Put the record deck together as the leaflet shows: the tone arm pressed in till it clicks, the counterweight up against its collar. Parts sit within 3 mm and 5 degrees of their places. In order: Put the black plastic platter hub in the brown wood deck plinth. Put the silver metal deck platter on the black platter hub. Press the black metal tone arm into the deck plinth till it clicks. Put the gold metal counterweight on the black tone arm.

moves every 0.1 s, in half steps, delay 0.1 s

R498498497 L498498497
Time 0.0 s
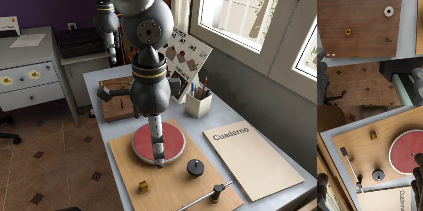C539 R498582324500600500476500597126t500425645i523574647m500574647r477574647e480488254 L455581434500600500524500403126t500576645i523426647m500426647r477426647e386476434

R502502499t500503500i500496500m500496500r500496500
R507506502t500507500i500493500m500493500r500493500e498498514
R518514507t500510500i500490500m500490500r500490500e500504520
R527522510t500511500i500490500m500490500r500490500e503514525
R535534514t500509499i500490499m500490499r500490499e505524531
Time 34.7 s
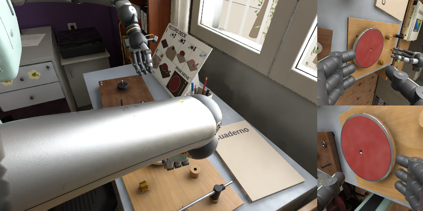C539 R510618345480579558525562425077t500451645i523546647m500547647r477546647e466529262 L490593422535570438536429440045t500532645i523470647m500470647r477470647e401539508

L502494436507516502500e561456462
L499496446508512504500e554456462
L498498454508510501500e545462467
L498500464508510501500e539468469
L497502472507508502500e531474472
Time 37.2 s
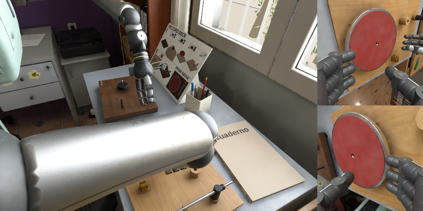C539 R509627346480579558525562425047t500466645i523531647m500532647r477531647e468533264 L492614396520579442525438425045t500532645i523470647m500470647r477470647e426532488

R495522504t500501500i500499500m500499500r500499500 L500558490
R497522502 L498556491
R497524502 L498556494
R496520501 L500548493
R497514502 L498540494
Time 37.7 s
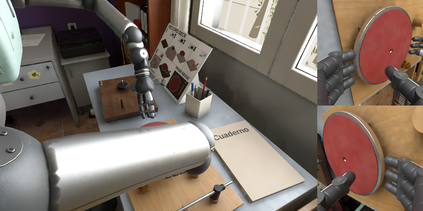C539 R509634346480579558525562425045t500468645i523530647m500531647r477530647e470535266 L493630393519579442525438425045t500532645i523470647m500470647r477470647e428541483

R497508502 L499526496
R496504501 L499516498
R497500500
L497500500
R498498501
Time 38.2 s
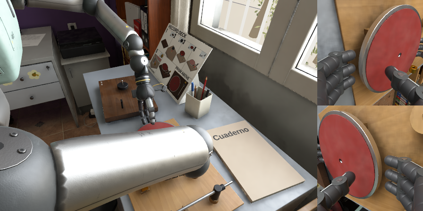C539 R509636346480579558525562425045t500468645i523530647m500531647r477530647e470536266 L493636392520579442525438425045t500532645i523470647m500470647r477470647e428546481

L498498501
L498498501
hold
hold
L495498504
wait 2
L498498501
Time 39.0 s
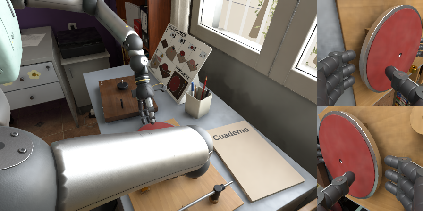C539 R509636346480579558525562425045t500468645i523530647m500531647r477530647e470536266 L493636393520579442525438425045t500532645i523470647m500470647r477470647e428546481

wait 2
L497500500
R498502501 L499502498
R498504501 L499504498
R500506503 L500506500
R500508503 L502508499
R498510507 L502510496
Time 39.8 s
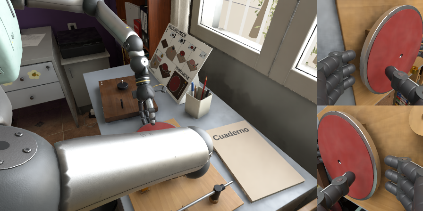C539 R509637346480579558525562425045t500468645i523530647m500531647r477530647e471537267 L493637392520579442525438425045t500532645i523470647m500470647r477470647e428546480

R496508508 L500508493
R496504511 L501504492
R494500512 L503502490
R492498513 L503500490
R494498512 L502498489
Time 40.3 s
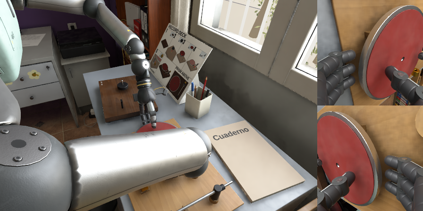C539 R509639348480579558525562425045t500468645i523530647m500531647r477530647e472538268 L494639391520579442525438425045t500532645i523470647m500470647r477470647e429548478

R496498511 L502498489
R494498509 L503498490
R495498506 L501498494
R496498505 L499498496
hold
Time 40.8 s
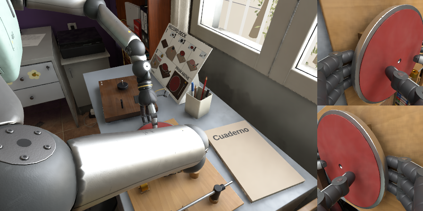C539 R508639351480579558525562425045t500468645i523530647m500531647r477530647e472538269 L496639388520579442525438425045t500532645i523470647m500470647r477470647e431548476

R497498502
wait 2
Rt500501500i500499500m500499500r500499500 Lt500499500i500501500m500501500r500501500
Rt500504500i500496500m500496500r500496500 Lt500495500i500504500m500504500r500504500
Rt500505500i500495500m500495500r500495500 Li500505500m500505500r500505500
Rt500505500i500495500m500495500r500495500 Lt500494500i500505500m500505500r500505500
Rt500505500i500495500m500495500r500495500 Lt500494500i500505500m500505500r500505500
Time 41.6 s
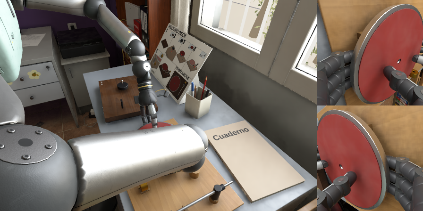C539 R508639352480579558525562425039t500471645i523527647m500527647r477527647e472539269 L496639387520579442525438425038t500529645i523473647m500473647r477473647e431548475

Rt500505500i500495500m500501500r500498500 Lt500494500i500505500m500500499r500505500
Rt500505500i500500499m500501500r500501500 Lt500494500i500501500m500499500r500500499
Rt500505500i500501500r500501500 Lt500494500r500499500
Rt500505500 Lt500497500
Rt500505500 Lt500496498i500505498m500504499r500506499
Rt500502500 Lt500492497i500509498m500507498r500510498
Rt500504499i500496499m500497499r500496499 Lt500487494i500512497m500510497r500512497
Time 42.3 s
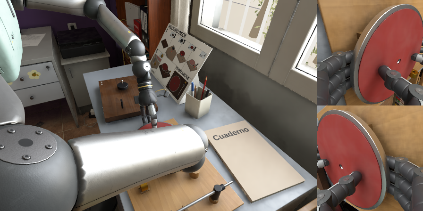C539 R508639352480579559525562425031t500479645i523526647m500527647r477526647e472539269 L496639387520579442525438426031t500521645i523474647m500473647r477474647e431548475

Rt500509496i500493498m500493498r500493498 Lm500508498
Rt500514494i500490497m500491497r500490497 Lt500488496
Rm500492498 Lm500507499
Ri500491498m500492499
Rt500511496
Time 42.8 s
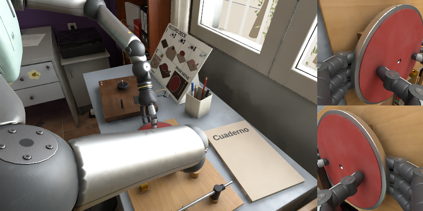C539 R508640352480578559525562426025t500482643i523524646m500525646r477524646e472539269 L496640387520578441525438426024t500518643i523477646m500476646r477477646e430549476

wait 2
R497494502 L497494500
R496492501 L497492500
R497488500 L497488500
R498484501 L496484501
R497480502 L497480502
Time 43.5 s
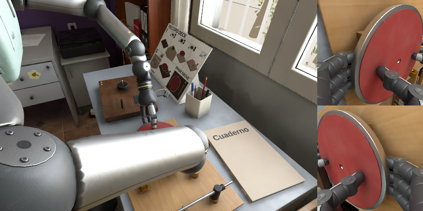C539 R508639351480578559525563426024t500483643i523524646m500524646r477524646e472538268 L496639387520578441525437426024t500518644i523477646m500476646r477477646e430549476

R497480502 L498478501
R498478501 L497476500
R497476500 L497474500
R497474500 L498476501
R498476501 L497478502
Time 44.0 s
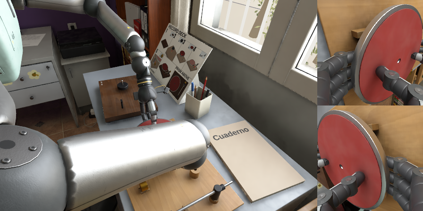C539 R508634351480578560525563426024t500483643i523524647m500525647r477524646e471537267 L496634387520578441525437426023t500517643i523477646m500476646r477477646e430546478

R498482501 L497482502
R498486501 L498488501t500491497i500510497m500508497r500510497
R498488501t500509497i500491497r500491498 L498490501
hold
L496494501
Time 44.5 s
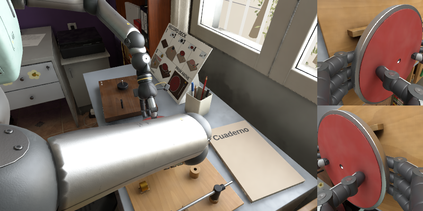C539 R508631352480578559525563426023t500483643i523524647m500525647r477524646e470536266 L496631387520578440525437426023t500517643i523477646m500476646r477477646e430544478

hold
hold
R497490502 L497492502
R495484504 L494486505
R493476508m500492498 L492476509
R490470513496498498500 L488470511
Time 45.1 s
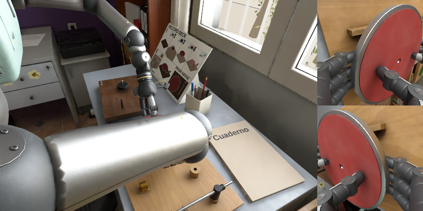C539 R508629352480578560525563426024t500483643i523524646m500524647r477524646e470535266 L495629388520578440525437426023t500517644i523477646m500476646r477477646e430543479

R490460517 L488460514506498501500
R487456520 L486456518
R485456524 L484458522
R480460527497498500500 L482462526
R477468532 L478468531504498502500
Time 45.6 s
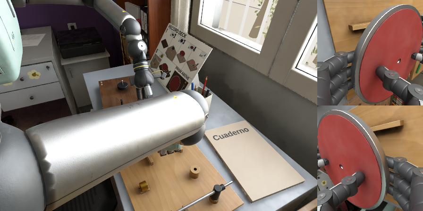C539 R505620357479578559526563427023t500483643i523524646m500525647r477524646e469533265 L492620393521578441526437426023t500517643i523477646m500476646r477477646e427538485

R475476536496498498500 L473478535
R475484541496496498500 L470484537503496500500
R475490543496494498500e525498524 L470488537503494500500e476484528
R474494542496494498500 L467494537504494502500
R473496540496494498500t500508498m500491497 L469494535504496502500
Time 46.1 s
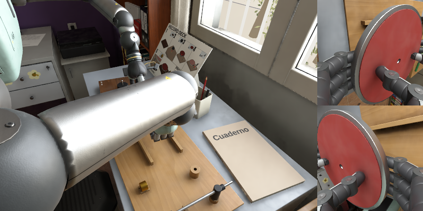C539 R499616367477578558528563427023t500483643i523524646m500525647r477524646e472533267 L486616402523578442528437427023t500517643i523477646m500476646r477477646e419534495

R473498540497496500500 L467496537504496502500
R471496541497496500500 L467496537503496500500
R471496541496496498500 L465498536503496500500t500492498i500510497m500508498
R471496541496496498500 L465496536504496502500
R471498541496496498500 L465496536504496502500
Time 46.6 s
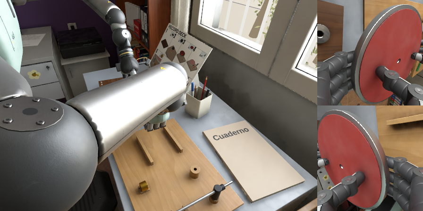C539 R493616378475578558531563429023t500483643i523524646m500524646r477524646e476534272 L477616412526578443531437429023t500517643i523477646m500476646r477477646e409534504

R471498541496496498500 L466496535
R471498541496496498500 L466496535504498502500
R473496540496496498500 L466496535504496502500
R473496540 L465496536503496500500
R470498540495496496500 L466496538503496500500
